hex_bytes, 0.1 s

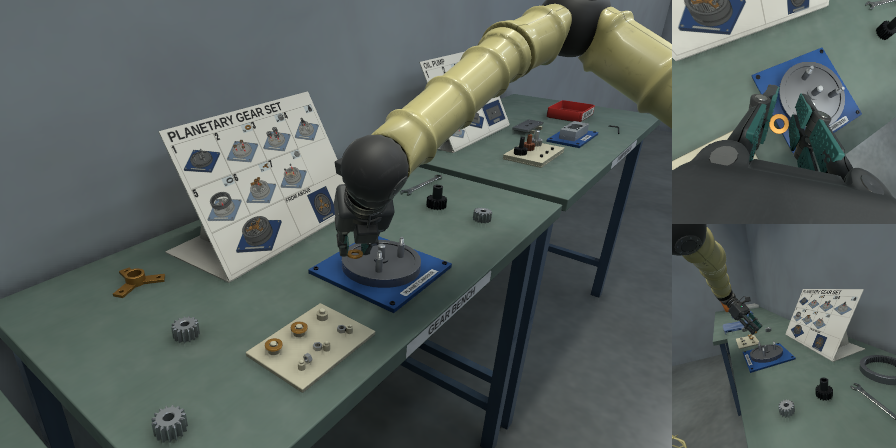R 31 411 778, -8 77 63, 99 0 13, 26. Base. Camera 530, 0 44 90, 100 0 0

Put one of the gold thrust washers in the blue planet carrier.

86A88C8617997F888DD28800800800
